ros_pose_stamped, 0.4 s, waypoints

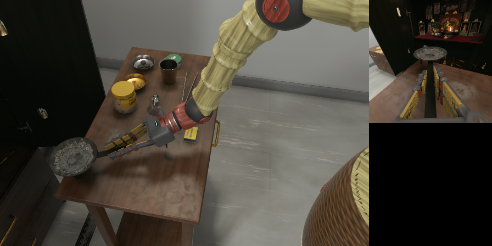R 636 424 968, 28 89 -36, 95 -30 0, 18. Camera 94 557 1689, 54 -38 -75, -56 -83 1
pose: {position: {x: 0.6355, y: 0.4239, z: 0.9684}, orientation: {x: -0.667, y: -0.488, z: -0.454, w: 0.333}}
gripper: {position: 0.0185}

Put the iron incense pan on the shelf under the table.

pose: {position: {x: 0.6323, y: 0.4169, z: 0.9910}, orientation: {x: -0.657, y: -0.490, z: -0.460, w: 0.342}}
gripper: {position: 0.0002}
